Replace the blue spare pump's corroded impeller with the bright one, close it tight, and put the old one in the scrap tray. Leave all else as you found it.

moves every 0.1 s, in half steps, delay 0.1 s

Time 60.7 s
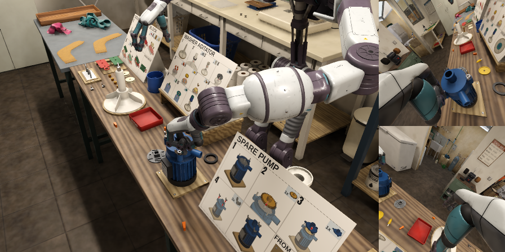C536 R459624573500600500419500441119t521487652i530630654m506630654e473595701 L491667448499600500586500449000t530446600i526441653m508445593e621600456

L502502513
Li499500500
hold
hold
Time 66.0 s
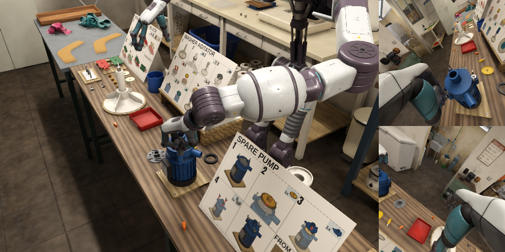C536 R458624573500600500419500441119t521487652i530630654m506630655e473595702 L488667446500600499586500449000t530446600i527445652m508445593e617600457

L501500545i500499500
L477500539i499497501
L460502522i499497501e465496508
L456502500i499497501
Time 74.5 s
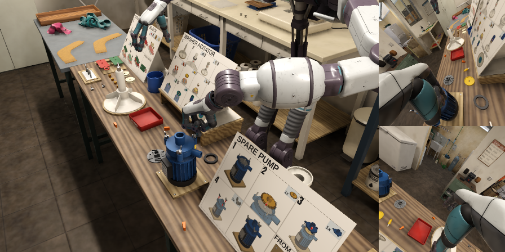C536 R459623572500600500419500441119t521487652i530630654m506630655e473595701 L503667473500600500586500450000t530447600i526444652m508445593e635598454

L459502486
L472502465i499498501
L496502458i499497501e497496500
L517500461
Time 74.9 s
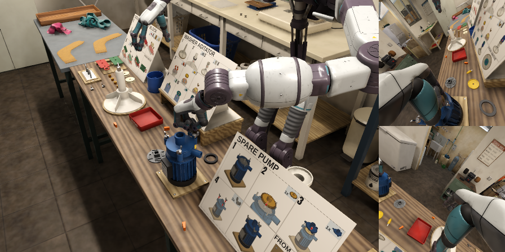C536 R458624573500600500419500441119t521487652i530630654m506630655e473596701 L495667471500600500586500449000t530446600i526440654m508445593e627599455

L535498478
L541500497
L536500517
L524502533i501505499
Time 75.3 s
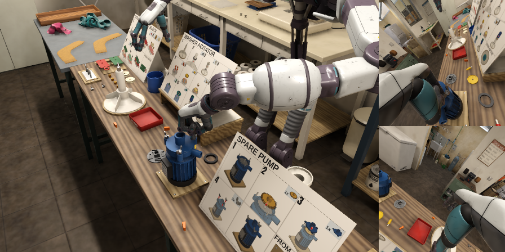C536 R459624573500600500419500441119t521487652i530630654m506630655e473595701 L502667467500600499586500449000t530445600i525437655m508445593e635598454

L504502548
L484500546i500502499
L467502532e466498504
L456502508
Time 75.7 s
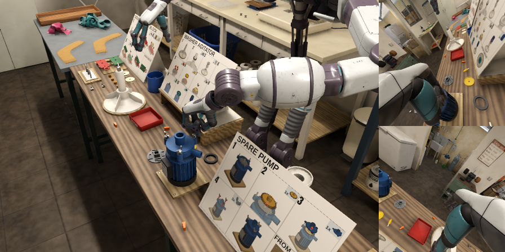C536 R459623573500600500419500441119t521487652i530630654m506630654e473596701 L502667474500600500586500449000t530447600i526442653m508445593e633598454

L460498484
L476502467i500498501
L500500462
L519498466
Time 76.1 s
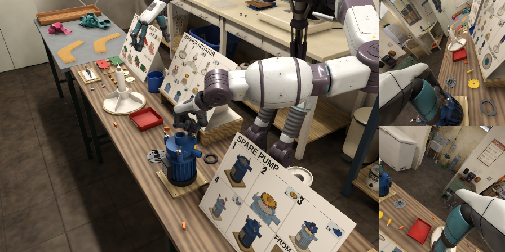C536 R458624573500600500419500441119t521487652i530630654m506630654e473595701 L495667470501600500586500449000t530446600i526441653m508445593e628599455

L533498482
L538500500
L533500517
L519500532e521492495
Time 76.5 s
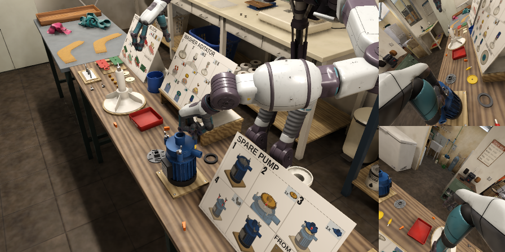C536 R459623573500600500419500441119t521487652i530630654m506630654e473595701 L501667467500600500586500449000t530446600i526440654m508445593e633599454

L500500538e501492499
L483500536e482498502
L465500522i499499500e466502504
L459504503
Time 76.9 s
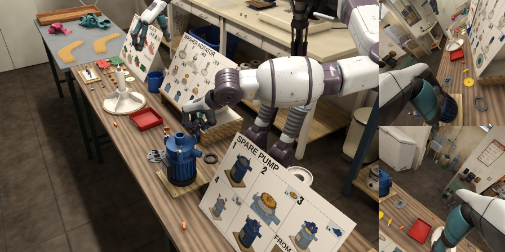C536 R459623573500600500419500441119t521487652i530630654m506630655e473595701 L502666474500600499586500449000t530446600i526440654m508445593e634597454

L466502481
L478498468
L491498475i500499500
hold
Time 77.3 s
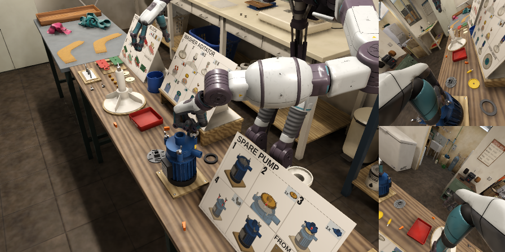C536 R458624573500600500419500441119t521487652i530630654m506630654e473595701 L495667472500600500586500449000t530446600i526441653m508445593e627598455

hold
hold
L496472502
L489442500
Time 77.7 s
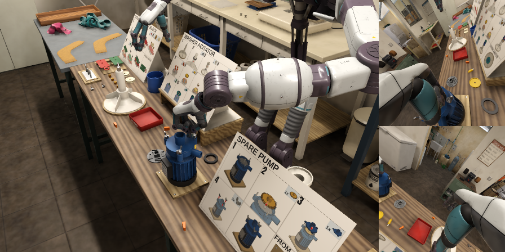C536 R459623573500600500419500441119t521487652i530630654m506630655e473596701 L495667470500600500586500449000t530446600i526441653m508445593e627599455

L459432497e462470502
L425454495e425480512
L399486496e400496524
L397516496e396510531
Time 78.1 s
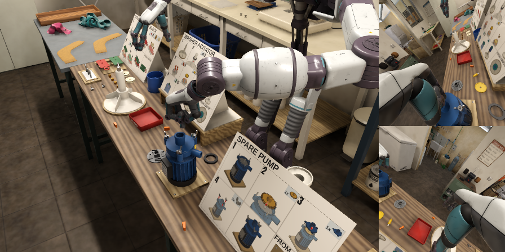C536 R459623573500600500419500441119t521487652i530630654m506630655e473595701 L487655470500600500586500449000t530446600i526441653m508445593e619594455

L422540495e423520529
L456556497e454528522
L486556498e482526513
L499540499
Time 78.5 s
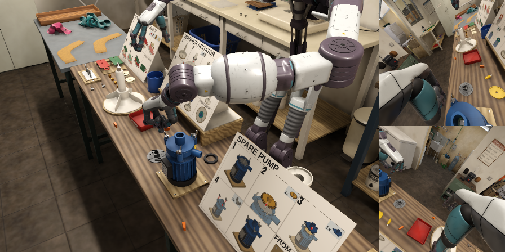C536 R458624573500600500419500441119t521487652i530630654m506630655e473596701 L470662469501600500586499449000t530446600i526441653m508445593e602598461

L501522499
hold
hold
hold
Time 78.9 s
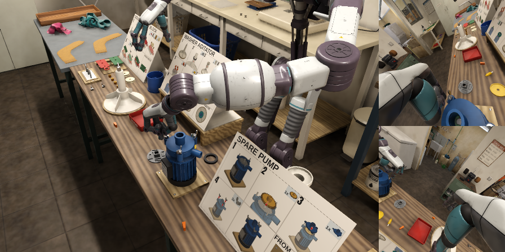C536 R459624573500600500419500441119t521487652i530630654m506630655e473595701 L470668469500600500586500449000t530446600i526441653m508445593e602601462

L514500491
L525498485
L527498487
L521498498
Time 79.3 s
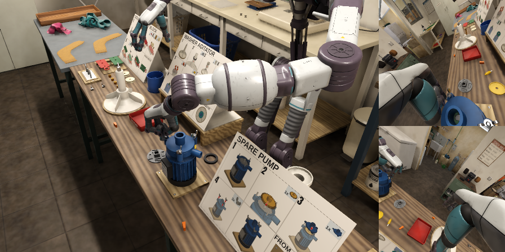C536 R458624573500600500419500441119t521487652i530630654m506630654e473595701 L472668467500600499586500449000t530446600i526441653m508445593e604601461

L517500502
L516502507i500499500
L514502508
L513500510
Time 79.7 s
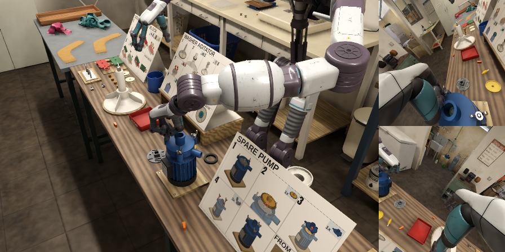C536 R458624573500600500419500441119t521487652i530630654m506630655e473595701 L476668467500600499586500449000t530446600i526440654m508445593e608601460

L513500512
L510500515i499497501
L506500517
L503502520
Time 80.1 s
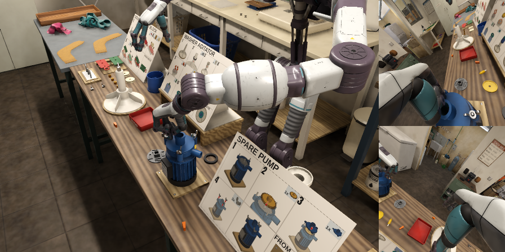C536 R459624573500600500419500441119t521487652i530630654m506630655e473595701 L479667469500600499586500449000t530446600i526441653m508445593e611601459

hold
L500502508i500499500
hold
hold
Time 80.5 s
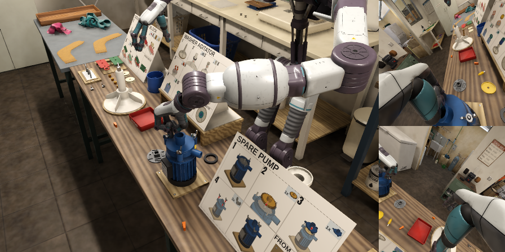C536 R459624573500600500419500441119t521487652i530630654m506630655e473595701 L479667471500600500586500449000t530446600i526440654m508445593e611601459

L491500516i499497501e490494502
L481500529e482494505
L468500525e471498508
L461502510i499496501e464502512
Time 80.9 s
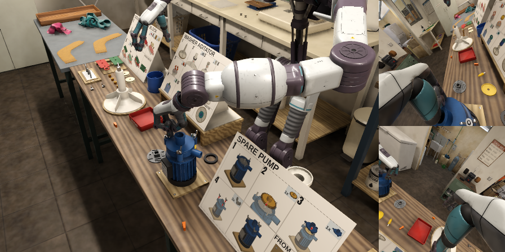C536 R459623572500600500419500441119t521487652i530630654m506630654e473595701 L478667473500600500586500449000t530446600i526442653m508445593e610600459

L463500487
L470498471
L490500461i499496501
L509502462i499495502
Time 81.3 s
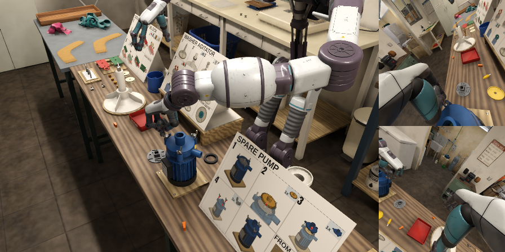C536 R458623573500600500419500441119t521487652i530630654m506630654e473595701 L471667473500600500586500449000t530445600i526439654m508445593e603600462

L526500470i500501500
L535498486i501505499
L537500505i501508498
L532500522i501508498e534492488
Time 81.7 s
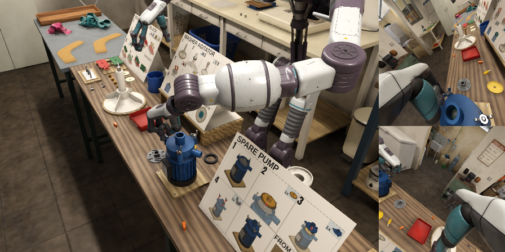C536 R458624573500600500419500441119t521487652i530630654m506630655e473595701 L475668467500600500586500449000t530445600i525433656m508445593e606601460

L517500538e518492492
L501500551i501506498e501496499
L486502558i501506498
L476502560i501506498
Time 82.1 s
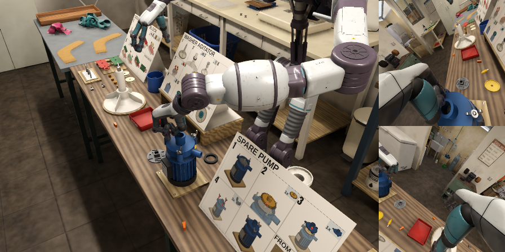C536 R458624571500600500419500441119t521487652i530630654m506630654e473595701 L478667467499600499587500451000t530445600i525437655m508445593e611599458

L469500550i501505498
L468498536i500501500
L475494518
L489492500i499493504
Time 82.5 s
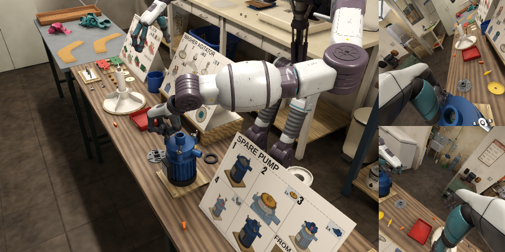C536 R459624572500600500419500441119t521487652i530630654m506630655e473596701 L472669469500600499586500449000t530447600i528455647m508445593e604601461

L504492490i498490505
L521502487i498489504
L534502493i498493502e535492486
L540502507i499495502e539490485
